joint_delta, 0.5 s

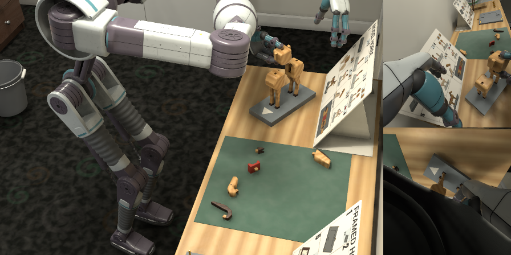R joints 108 -6 -102 107 39 -114 -46, 585 200 216, 93 -37 -1, 5 13 -99, 28, tips 21 23 153, 22 89 155, 9 55 79. L joints 77 57 -37 94 94 -83 -17, 715 337 249, -20 -10 -97, -66 75 6, 119, tips 21 14 152, 30 -130 154, 6 -130 154. Torso joints 467. Camera 1038 -1330 1290, -35 66 -66, 91 41 -7

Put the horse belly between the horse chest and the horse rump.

R460510492496447507391485t502525495i503476494m500500500 L499500500501500501500500t500500500
